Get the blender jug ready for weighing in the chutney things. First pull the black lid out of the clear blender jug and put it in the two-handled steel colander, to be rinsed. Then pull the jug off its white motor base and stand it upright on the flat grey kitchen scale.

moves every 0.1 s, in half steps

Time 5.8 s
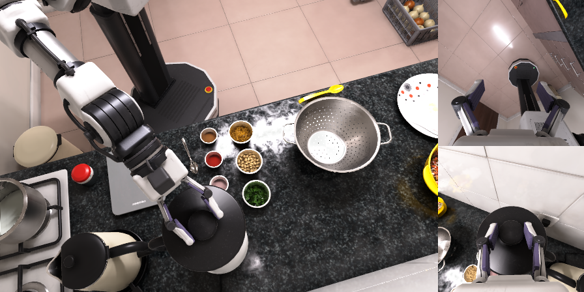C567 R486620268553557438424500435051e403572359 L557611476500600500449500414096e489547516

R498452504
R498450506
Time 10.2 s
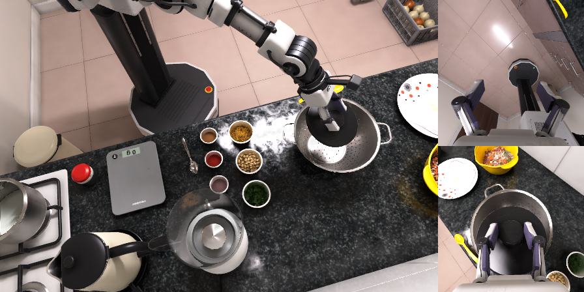C567 R568668341557577471455500411051e469603392 L557611476500600500449500414096e489547516

R498534502
R498564500
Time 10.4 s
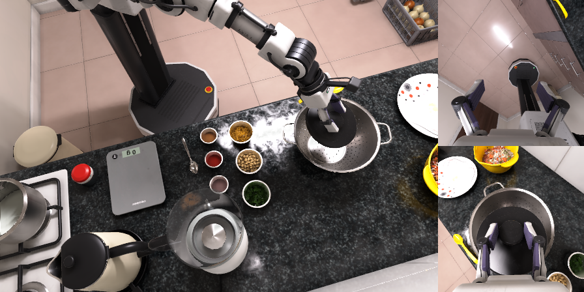C567 R568671341557577471455500411051e469605391 L557611476500600500449500414096e489547516

R500582500
R500596500
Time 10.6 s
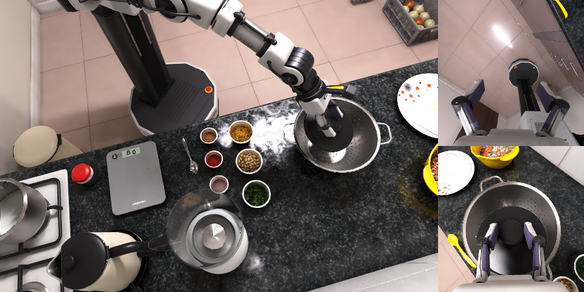C567 R568679341557577471455500411051e471610391 L557611476500600500449500414096e489547516

R500590500
R498574500
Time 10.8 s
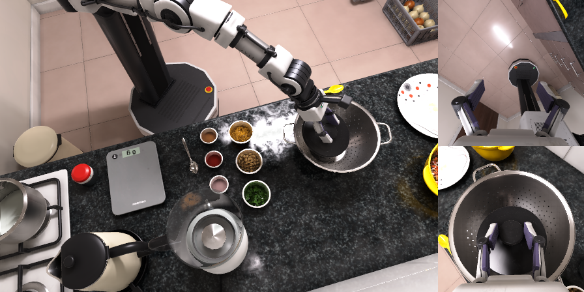C567 R569689340557577471455500411051e472618390 L558611476500600500449500414096e489547516

R496556502
R494534502
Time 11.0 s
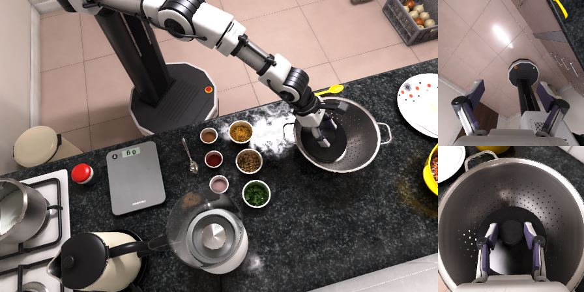C567 R569695340557577471455500411051e472623389 L558611476500600500449500414096e489547516

R494518502
R494506502
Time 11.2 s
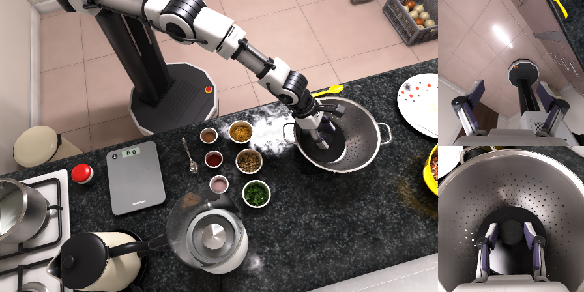C567 R569697340557577471455500411051e472625389 L557611476500600500449500414096e489547516

hold
hold
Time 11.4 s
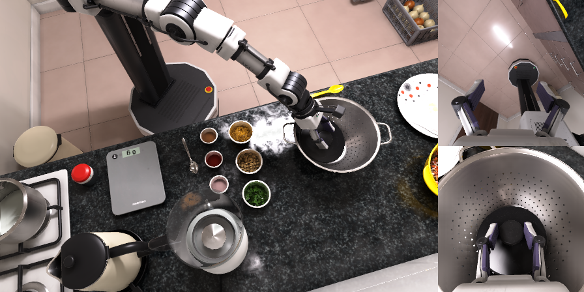C567 R569698340557577471455500411051e472625389 L557611476500600500449500414096e489547516

hold
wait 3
R494496504
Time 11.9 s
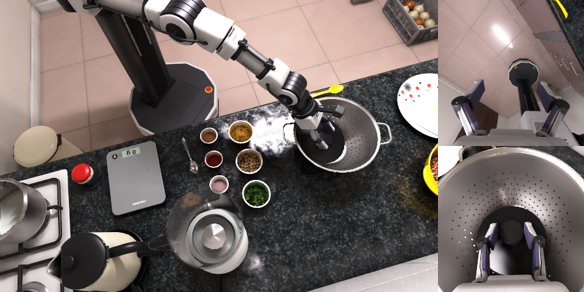C567 R569698340557577471455500411051e472625389 L557611476500600500449500414096e489547516

hold
hold
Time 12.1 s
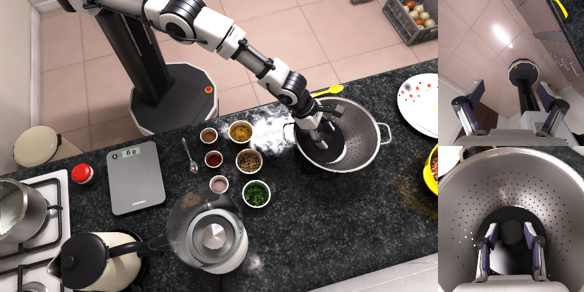C567 R569698340557577471455500411051e472625389 L557611476500600500449500414096e489547516

hold
R496496502500500500517
hold
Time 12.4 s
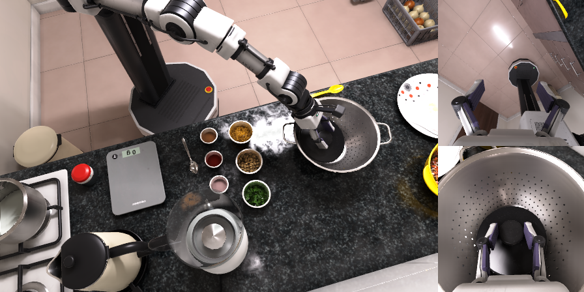C567 R569698340557577471455500411052e472625389 L557611476500600500449500414096e489547516

hold
hold
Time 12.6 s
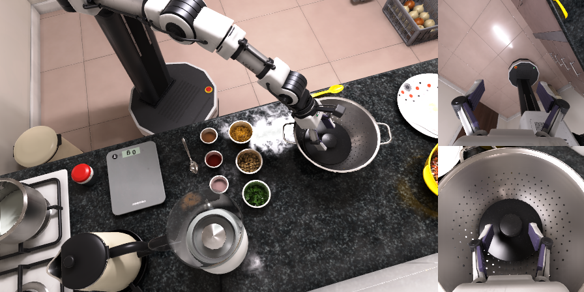C567 R569698340557577471455500411068e472625389 L557611476500600500449500414096e489547516

hold
hold
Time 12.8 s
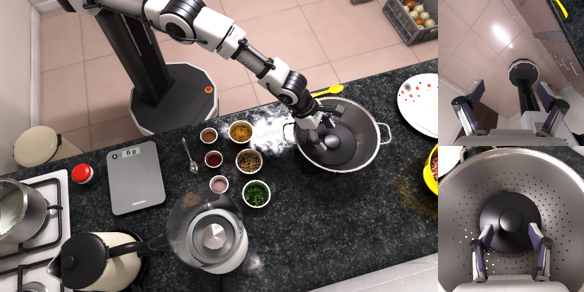C567 R569698340557577471455500411068e472625390 L557611476500600500449500414096e489547516

R494482502
R494464504
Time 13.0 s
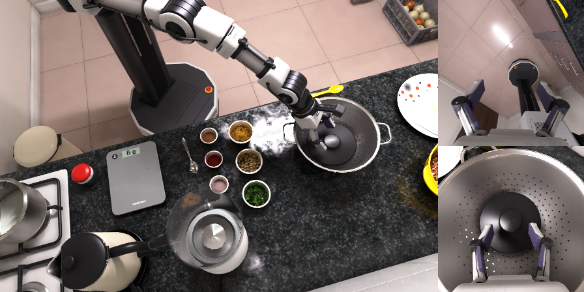C567 R569697340557577471455500411068e472624390 L557611476500600500449500414096e489547516

R492434504
R490418505
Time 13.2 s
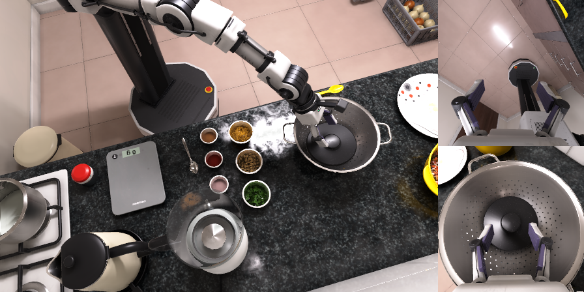C567 R568689341557576471455500411068e472619390 L557611476500600500449500414096e489547516

R482406497
R471406488500502502503
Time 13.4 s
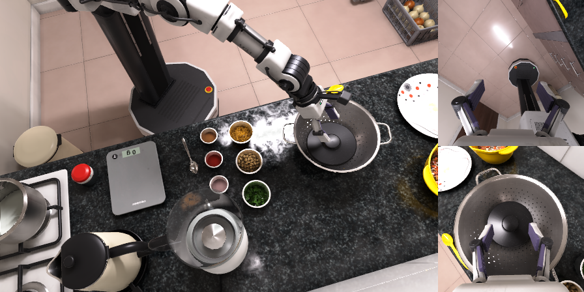C567 R567680340557576470455499411068e471611390 L557611476500600500449500414096e489547516

R454410471500504504503
R439416456502506506495
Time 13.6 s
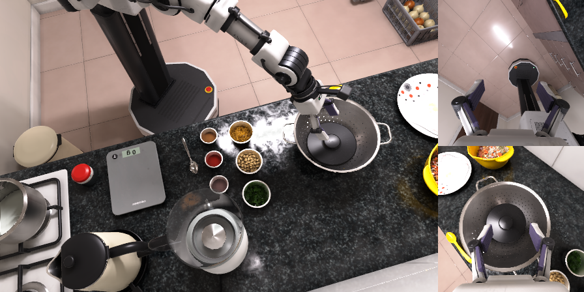C567 R562672337556577470454499411071e468602390 L557611476500600500449500414096e489547516

R428420442502506506500
R424420438500506506493
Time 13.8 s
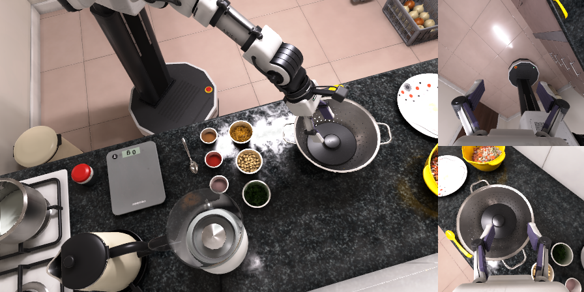C567 R556664331554578469452499412062e463595387 L557611476500600500449500414096e489547516

R424420438500506506500
R424420440500508506500
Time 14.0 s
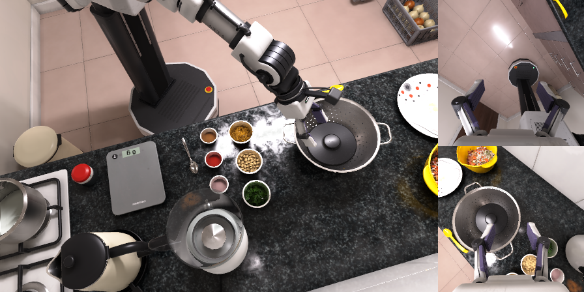C567 R549656325552579468450498413062e458588384 L557611476500600500449500414096e489547516

R424420442500508508500
R427424444500508508496
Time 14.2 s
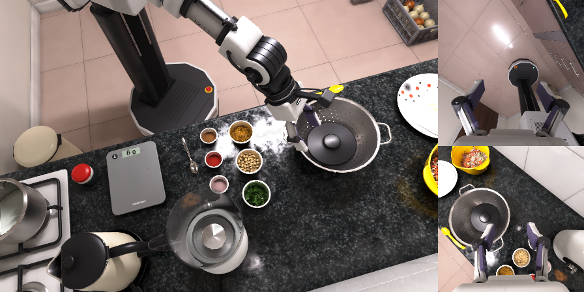C567 R541649320550580467448497414060e453583382 L557611476500600500449500414096e489547516

R427424444500506508500
R426422442500506506500
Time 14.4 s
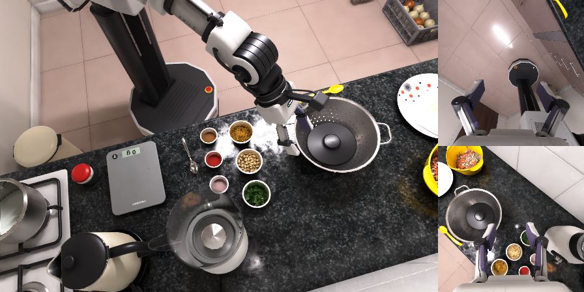C567 R535642314547581466447496415058e448579379 L557611476500600500449500414096e489547516

R426420440498508506500
R426422440498508506497
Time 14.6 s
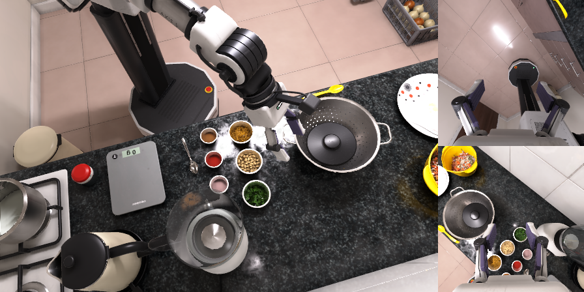C567 R528634308545582465445495417056e443576377 L557611476500600500449500414096e489547516

R424424440498508508500
R424432440500508508500
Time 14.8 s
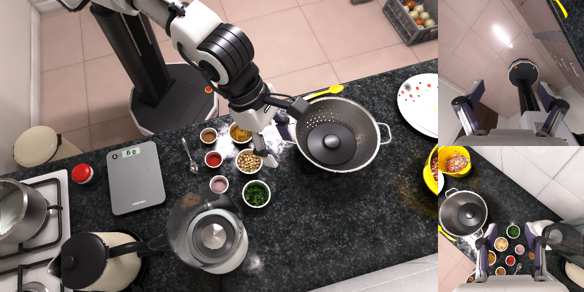C567 R521627302543583464443494418055e438574374 L557611476500600500449500414096e489547516

R420450437500508508500
R414468431500508508500
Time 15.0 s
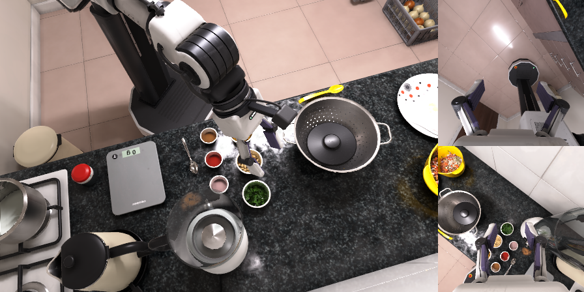C567 R515623298541584464442493419055e435574372 L557611476500600500449500414096e489547516

R407482425498510508500
R408488429498510508500
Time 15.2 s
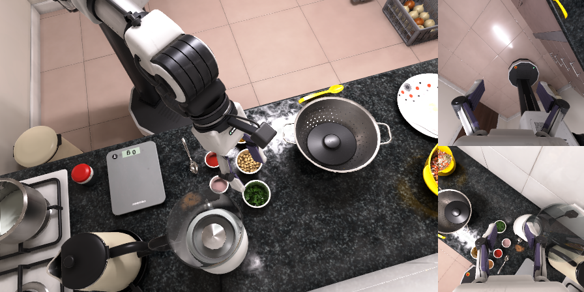C567 R507621290538585463440492420055e431575368 L557611476500600500449500414096e489547516

R422492443498508506500
R446494461498506506500
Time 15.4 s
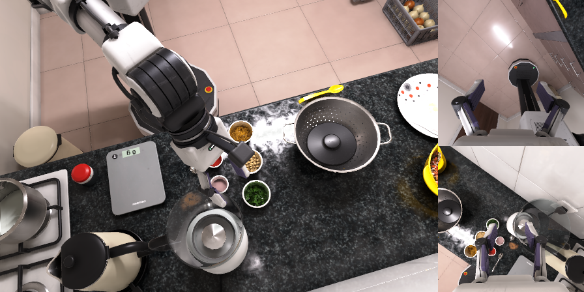C567 R498620284535586462438491422055e427576365 L557611476500600500449500414096e489547516

R473496482
R490498495
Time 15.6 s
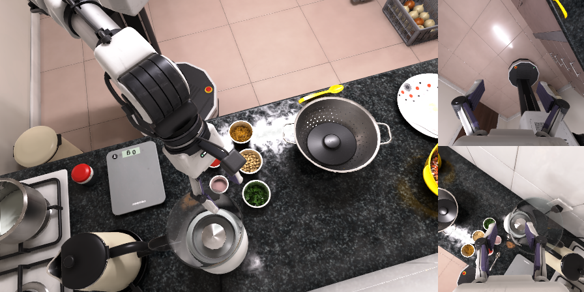C567 R495620281533586461437490423055e426577363 L557610476500600500449500414096e489547516

hold
hold
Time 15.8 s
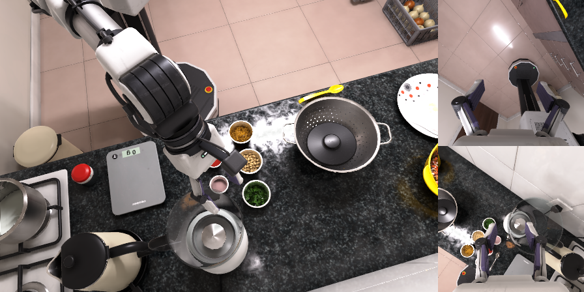C567 R495620281533586461437489423055e426578363 L557611476500600500449500414096e489547516

R496498504
R496504504500500500496
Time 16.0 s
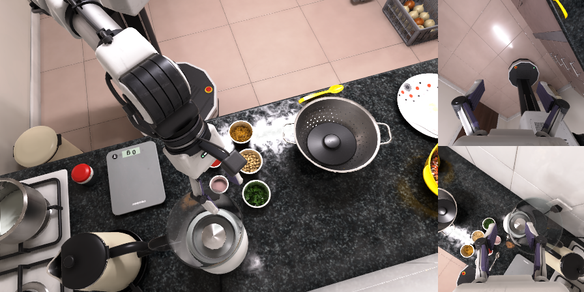C567 R495620281533586461437489423055e426578363 L557611476500600500449500414096e489547516

R498516502
R502534502500500500486
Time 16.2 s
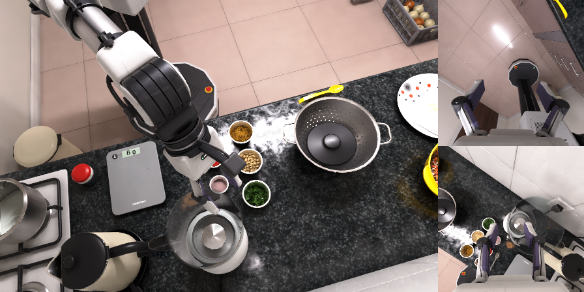C567 R495623281533586461437489423048e426578363 L557610476500600500449500414096e489547516

R502552500
R502560500500500500490
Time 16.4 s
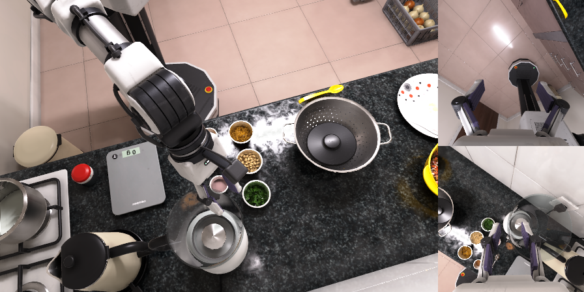C567 R496628280533586461437489423038e426579362 L557611476500600500449500414096e489547516

R500556500
R500542502500500498495
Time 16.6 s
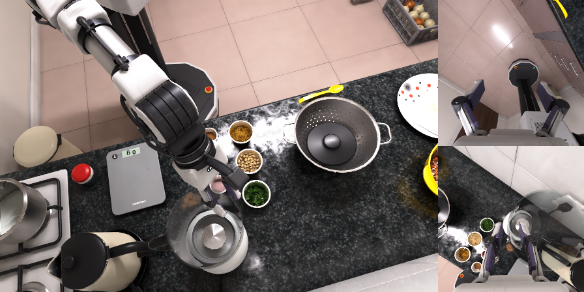C567 R496634280533586461437489423029e426580361 L557611476500600500449500414096e489547516

R500526504
R498512504
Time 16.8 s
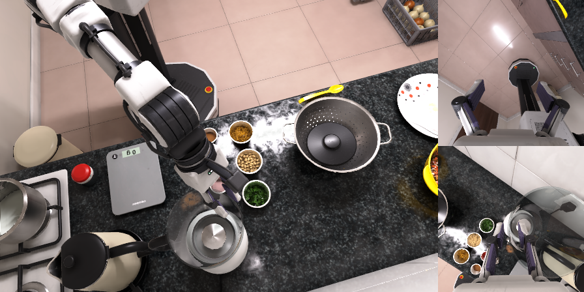C567 R496637280533586461437490423028e426581361 L557611476500600500449500414096e489547516

hold
hold
hold
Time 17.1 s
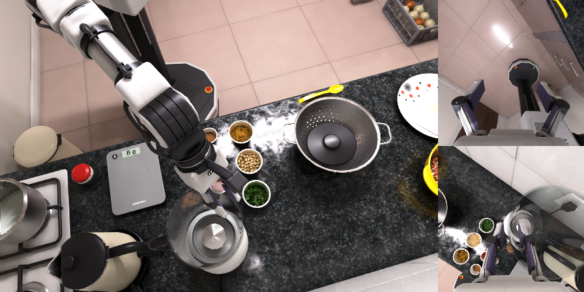C567 R496637280533586461437490423028e426581361 L557611476500600500449500414096e489547516

R498498504500500500472
hold
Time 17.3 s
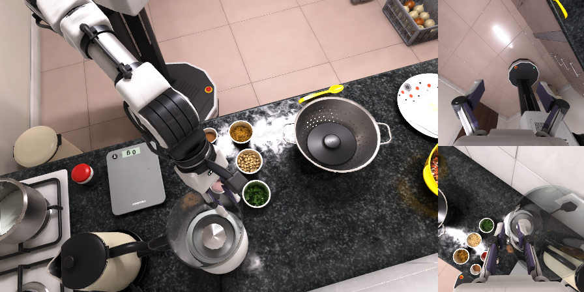C567 R496637280533586462437490423016e426581361 L557611476500600500449500414096e489547516

hold
R498496504
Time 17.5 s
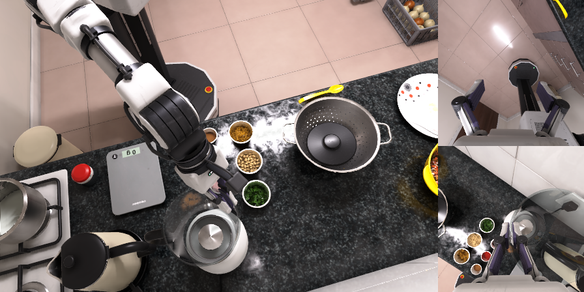C567 R496637280533586462437491423005e426581361 L557611476500600500449500414096e489547516

hold
hold
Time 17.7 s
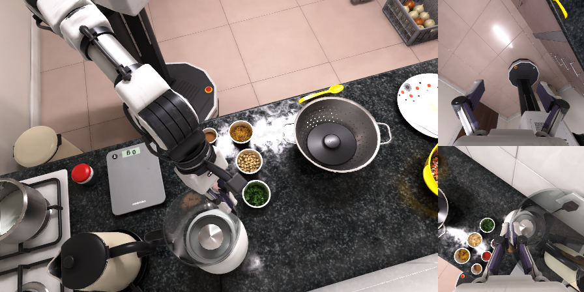C567 R496637280534586463437491423005e426581360 L557611476500600500449500414096e489547516

hold
R498494504496500502500
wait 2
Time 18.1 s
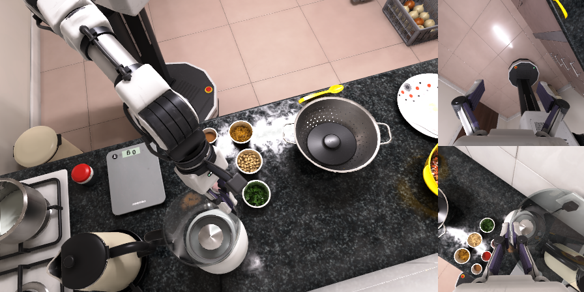C567 R496637280534586463437491423005e426581360 L557611476500600500449500414096e489547516

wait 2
R498492506
R500492506
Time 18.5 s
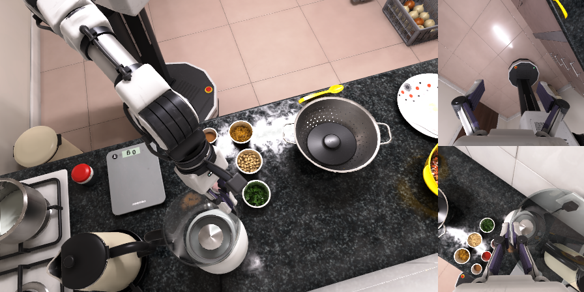C567 R496637280534586462437491423005e426581360 L557611476500600500449500414096e489547516

hold
hold
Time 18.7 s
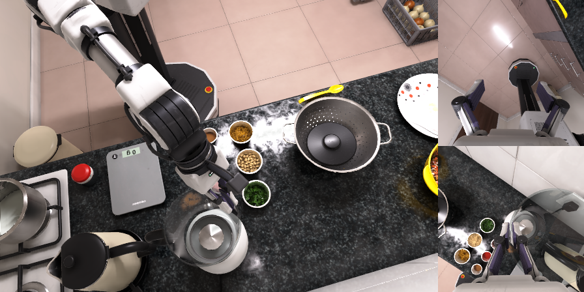C567 R496637280533586462437491423005e426581361 L557611476500600500449500414096e489547516

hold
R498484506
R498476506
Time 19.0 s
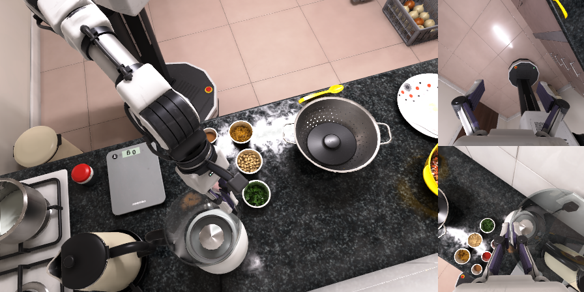C567 R496637280534586462437491423005e426581361 L557611476500600500449500414096e489547516

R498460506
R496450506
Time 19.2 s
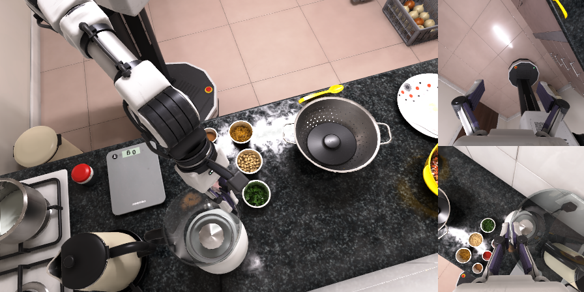C567 R497634280534586462437491423006e427581361 L557611476500600500449500414096e489547516

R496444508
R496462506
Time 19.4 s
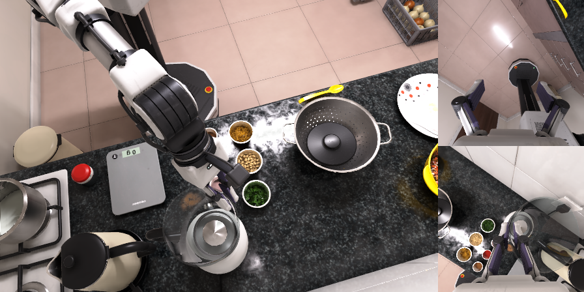C567 R496628280533586461437489423009e427579362 L557610476500600500449500414096e489547516

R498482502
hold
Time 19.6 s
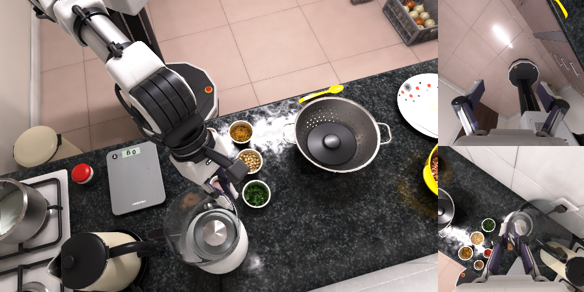C567 R496626280533586461437489423010e427580362 L557611476500600500449500414096e489547516

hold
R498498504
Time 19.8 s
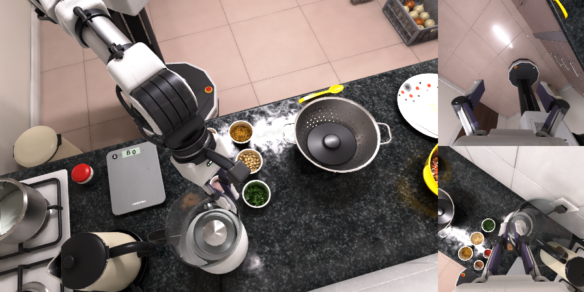C567 R497626280533586461437489423012e427580362 L557611476500600500449500414096e489547516

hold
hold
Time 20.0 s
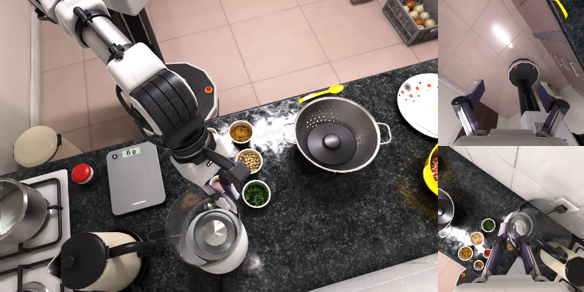C567 R497626280533586461437489423013e428580362 L557611476500600500449500414096e489547516

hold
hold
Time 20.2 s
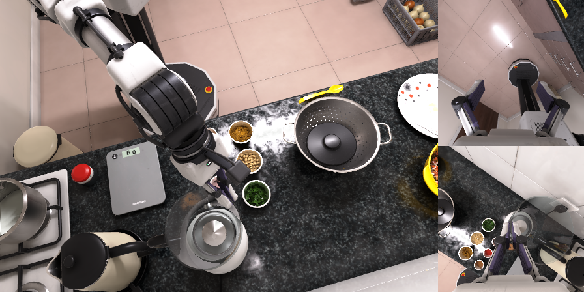C567 R497627280533586462437490423004e428580362 L557611476500600500449500414096e489547516

R498496504498500500524
hold
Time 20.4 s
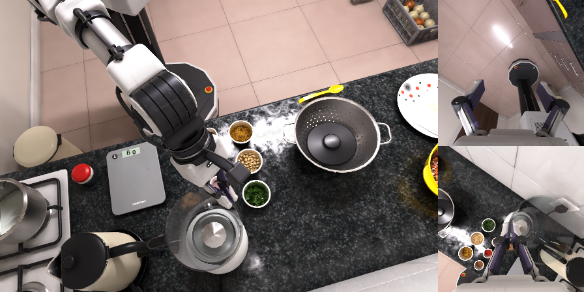C567 R497627280533586462437490423008e427580362 L557611476500600500449500414096e489547516

hold
hold
